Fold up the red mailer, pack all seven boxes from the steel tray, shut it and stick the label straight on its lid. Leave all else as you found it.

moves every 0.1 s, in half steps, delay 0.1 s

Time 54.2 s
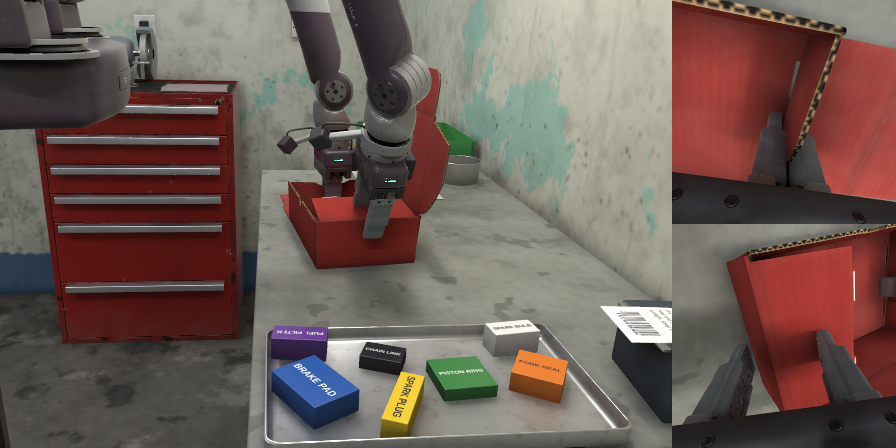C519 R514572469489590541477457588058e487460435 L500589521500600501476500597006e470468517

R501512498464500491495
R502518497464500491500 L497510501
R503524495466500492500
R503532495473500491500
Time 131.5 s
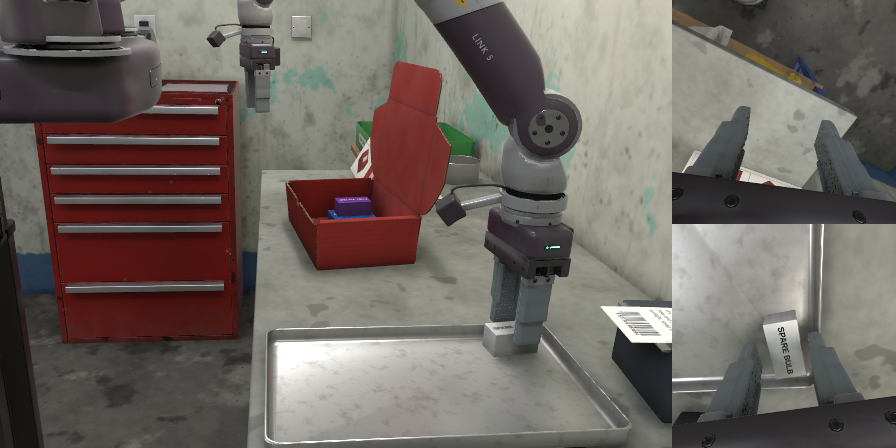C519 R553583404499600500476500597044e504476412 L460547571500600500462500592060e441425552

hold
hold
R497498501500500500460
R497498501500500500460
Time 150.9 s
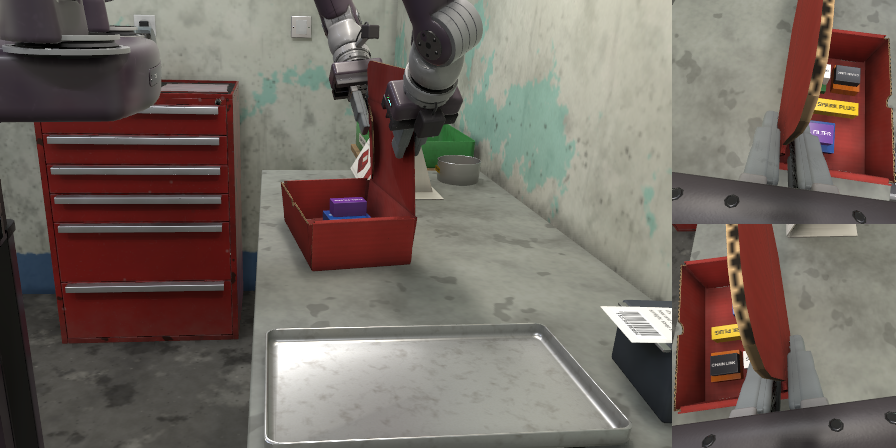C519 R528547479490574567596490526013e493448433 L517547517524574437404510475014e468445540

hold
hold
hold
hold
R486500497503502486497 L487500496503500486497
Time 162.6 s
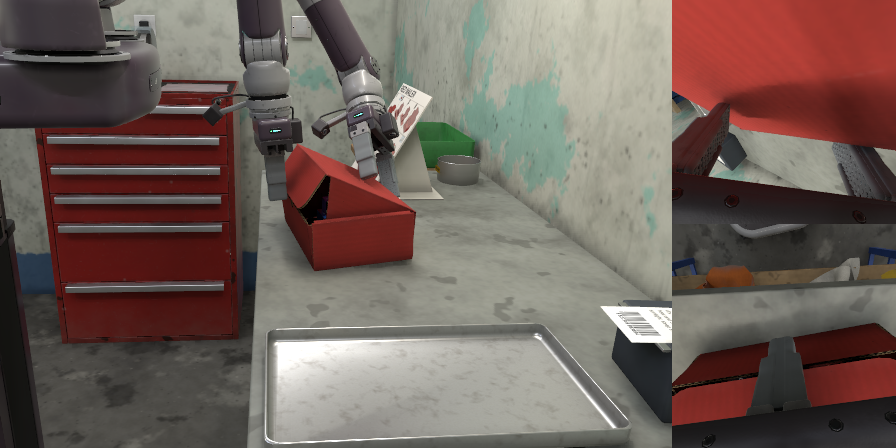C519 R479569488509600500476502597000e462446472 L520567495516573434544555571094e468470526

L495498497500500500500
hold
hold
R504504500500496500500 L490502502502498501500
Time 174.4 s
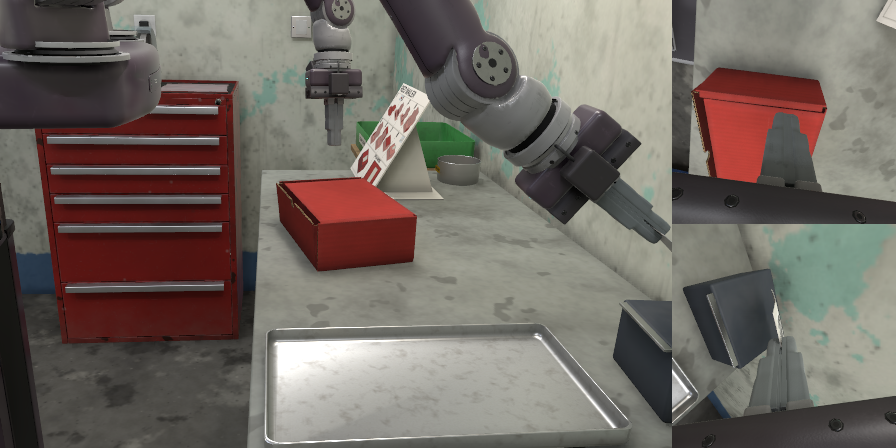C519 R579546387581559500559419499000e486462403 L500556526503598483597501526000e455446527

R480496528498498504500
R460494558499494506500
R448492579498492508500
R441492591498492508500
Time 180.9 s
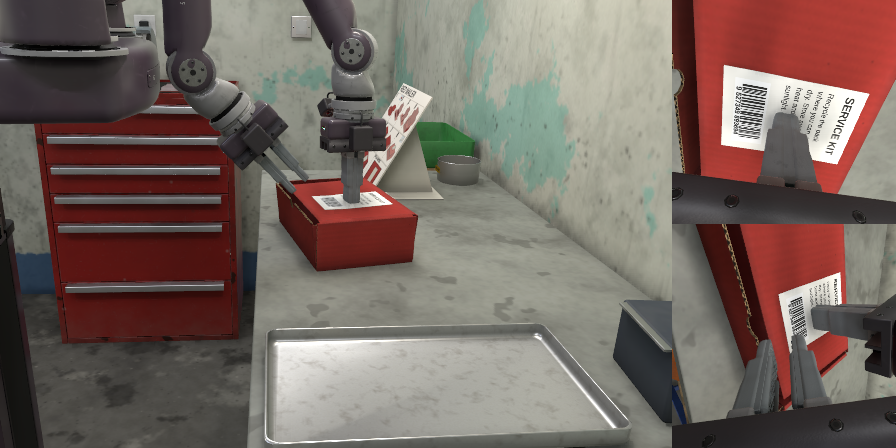C519 R487563482564574522570433523016e445451460 L508571488500600496595501532000e465460500

hold
R507492472497500505540e517484488 L496488500e502506501
R515484443496500512540 L487470498
R523480422496500512538 L453468486
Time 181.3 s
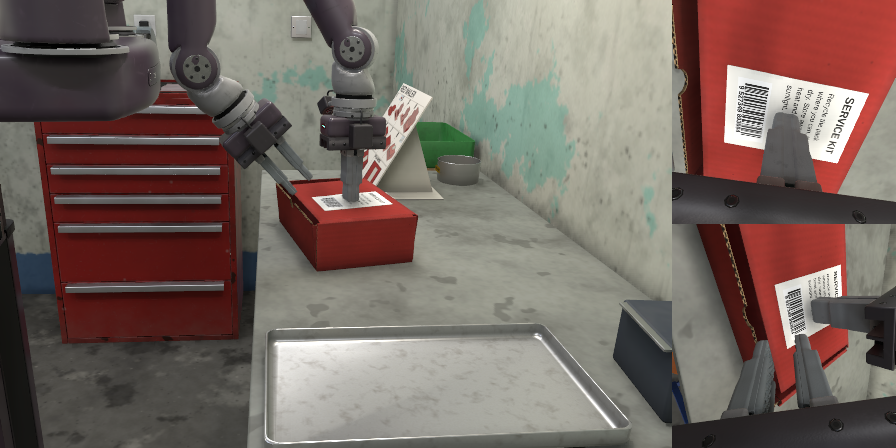C519 R489561478561576521572435524037e447450459 L508569488499600496595502532000e465459500

R525478410496500512500 L419482474
R525474405496500513500 L438508481
R526476410494502513500 L476530495
R526482426494502513500 L497532501
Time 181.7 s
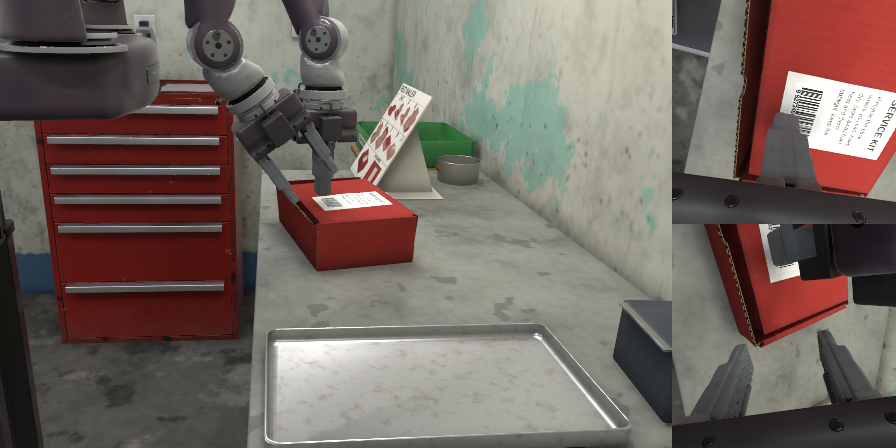C519 R495556459553583519578444526060e453442443 L496568484500600496595501532000e458453498

R520486445495502511500 L504520502
R510492471496502507500 L499508502
R500496491 L497502501
L497486501
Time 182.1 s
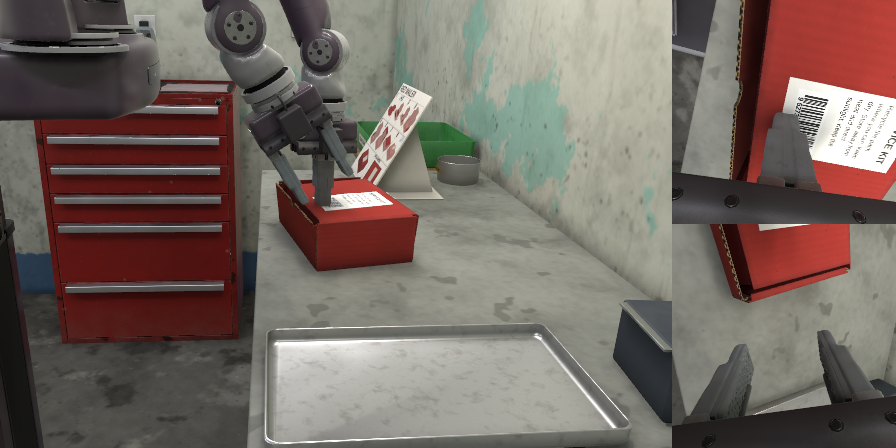C519 R499554449547587517582450527060e455437434 L496572484500600496595502532000e460456498

L503472504
L534474512
L567488522
L584496528
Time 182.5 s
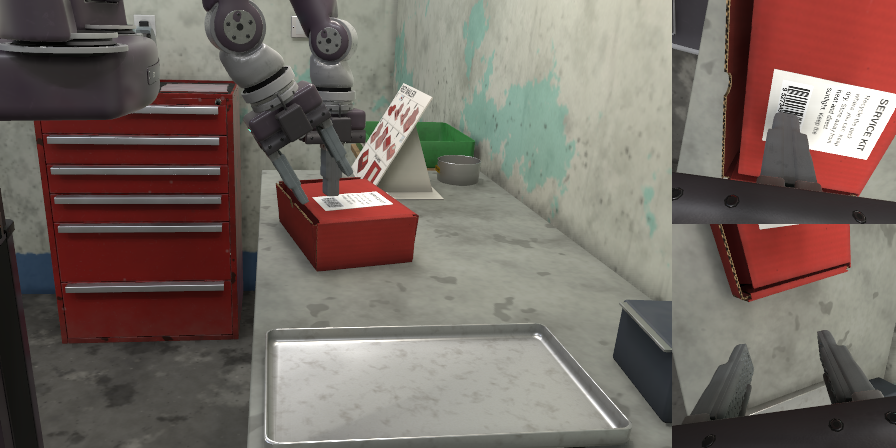C519 R499554449547587516582450527060e455437434 L501568486500600496595502532000e460454499

L581500526
L547508517501500498500
L514516507
R496498500 L497516501
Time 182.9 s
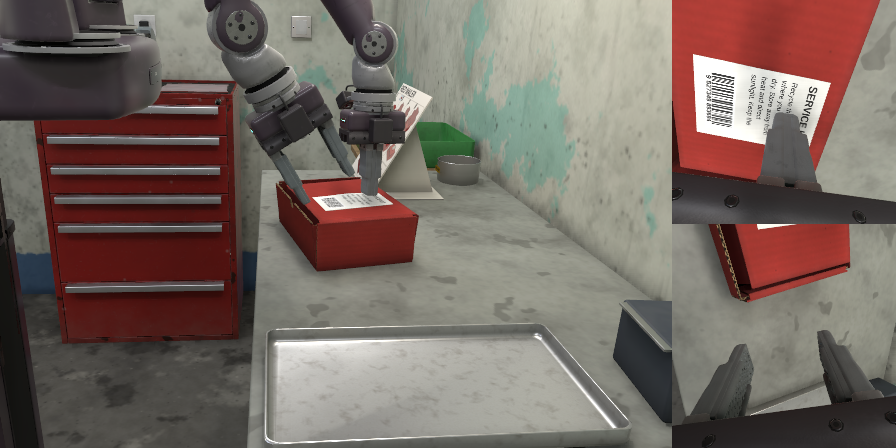C519 R499554449547587516582450527060e455437434 L515569491499600496595502532000e468461502

L496514500501500498500
hold
L500500500
L500486500
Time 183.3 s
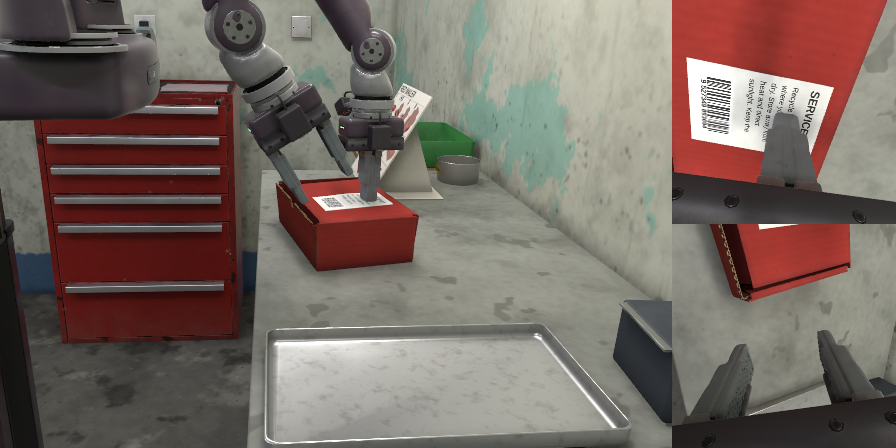C519 R499554449548586516582450527060e455437434 L515571490500600496595501532000e468463502

L496466504
L480446523496500498500
L464434542495500497540
L455440560494500499540
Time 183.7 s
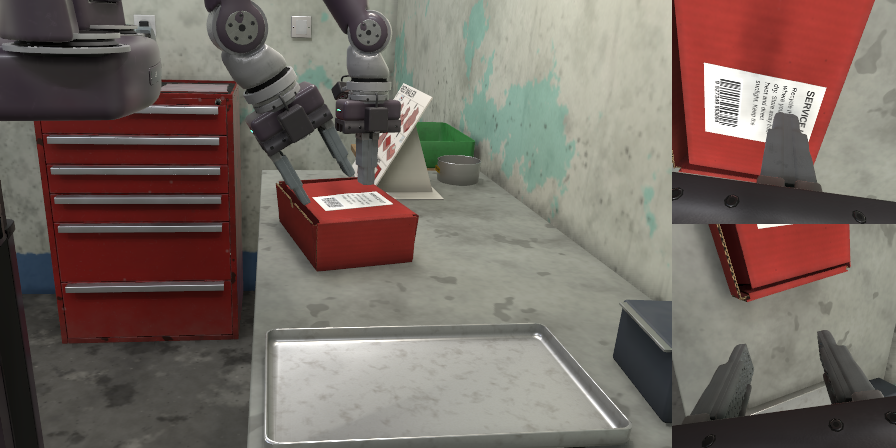C519 R499554449547587516582450527060e455437434 L513563494501600495595501532000e466457504

L454452571494500499540
L456462576494500499526
L455468578494500499500
L454468580494500499500
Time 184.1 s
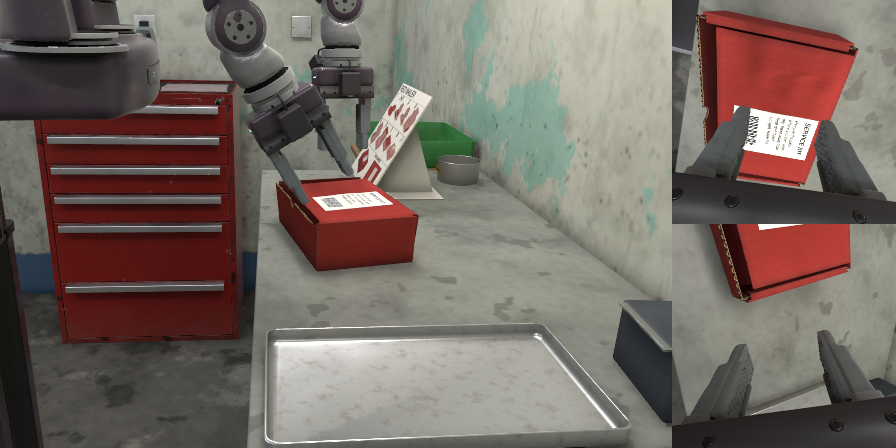C519 R499554449547587516582450527060e455437434 L503553509503599489595501532060e457444514

L453470577494500499500
L460474563496500500500
L471480546496500500500
L483490525
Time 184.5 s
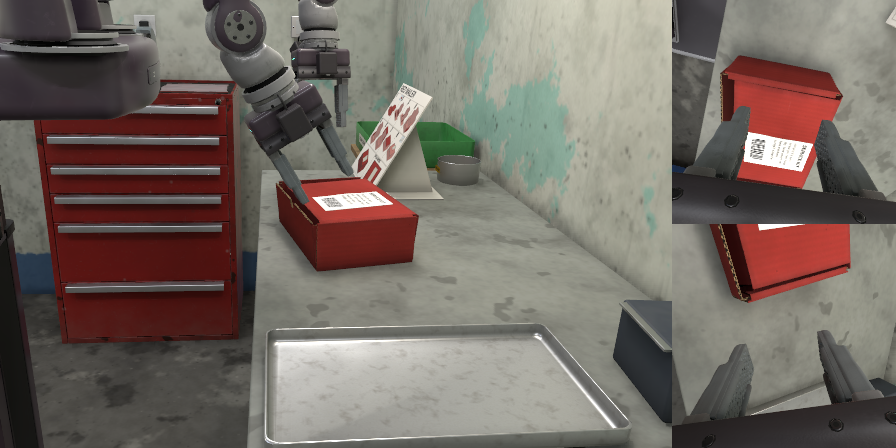C519 R499554449547587516582450527060e455437434 L494547523505599484595501532060e448437523

hold
hold
L498498499
hold
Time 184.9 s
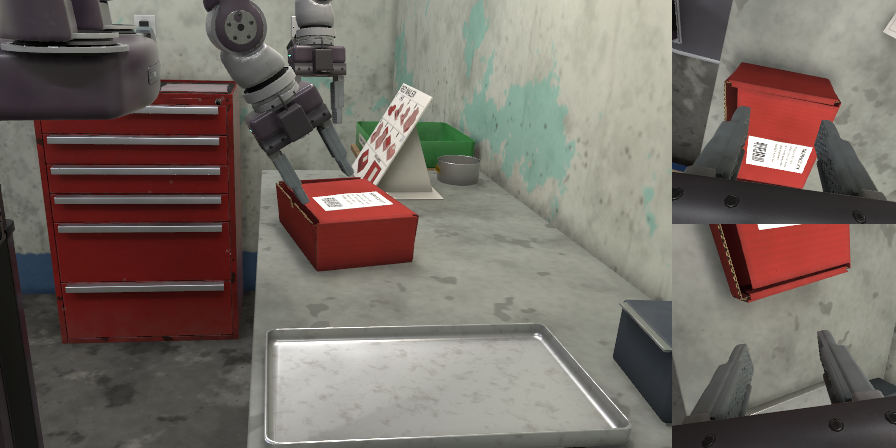C519 R499554449547587516582450527060e455437434 L493546525504599483595501532060e447436525

hold
R496498498
hold
hold
hold
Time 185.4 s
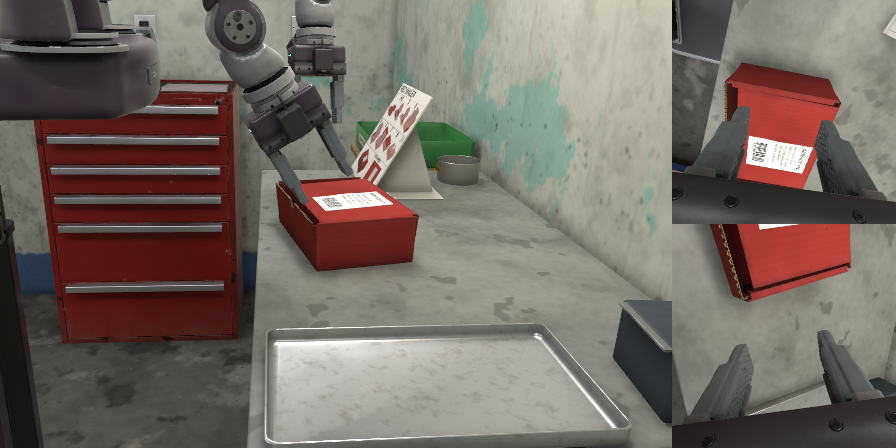C519 R499554449547587516582450527060e455437434 L493546525504599483595501532060e447436525

hold
hold
hold
hold
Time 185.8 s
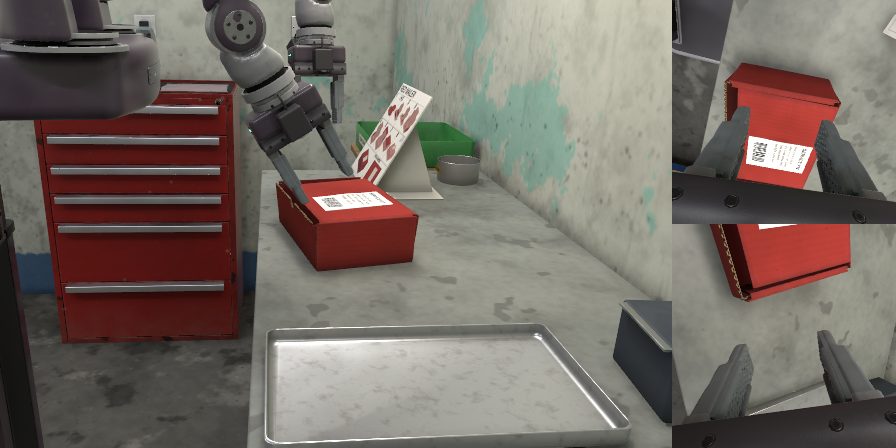C519 R499554449547587516582450527060e455437434 L493546525504599483595501532060e447436525

hold
hold
hold
hold
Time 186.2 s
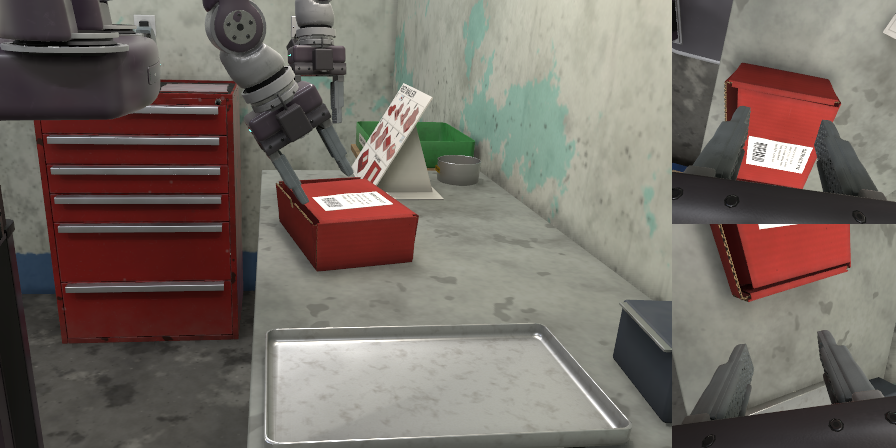C519 R499554449547587516582450527060e455437434 L493546525504599483595501532060e447436525

done
